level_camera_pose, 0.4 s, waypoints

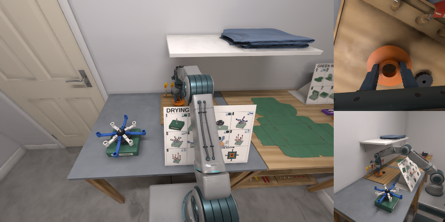R 86 563 707, 0 100 1, 85 -1 53, 41. Base. Camera 616, 0 69 72, 100 0 0
R522641427500600501585499553041 B500500500

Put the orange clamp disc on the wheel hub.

R507644410499600502587500549031
